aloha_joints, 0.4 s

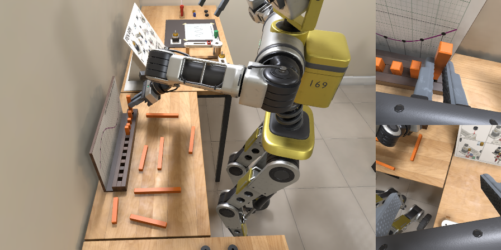R joints 41 64 11 129 -75 109 -172, 335 -279 377, 41 40 -82, 71 -70 1, 110. L joints 91 -1 -130 83 -139 75 -52, 562 36 86, 78 27 -57, 32 -95 0, 13. Torso joints 439. Base. Camera 101 781 769, 21 -69 -69, -96 -29 0
[1.593, -0.025, -2.268, 1.450, -2.426, 1.317, -0.907, 0.12, 0.716, 1.121, 0.190, 2.245, -1.314, 1.909, -3.010, 1.00, 0.439, 0.000, 0.000, 0.000]

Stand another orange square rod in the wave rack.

[1.589, -0.026, -2.270, 1.449, -2.429, 1.318, -0.904, 0.00, 0.716, 1.121, 0.190, 2.245, -1.314, 1.909, -3.010, 1.00, 0.439, 0.000, 0.000, 0.000]
